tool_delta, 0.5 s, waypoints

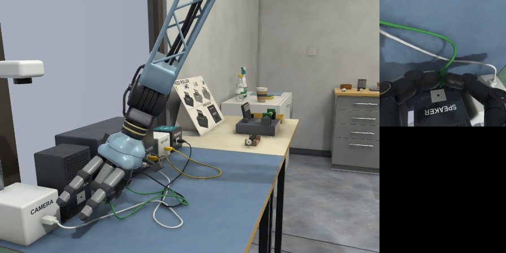R -213 339 739, -42 90 -9, -30 -23 -93, 5, tips 0 -16 158, 30 120 161, 0 12 161, -30 120 161. Camera 382, 0 21 98, 100 1 0

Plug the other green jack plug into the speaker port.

R471496511500499500495t500505497i500500500m500493497r500500500
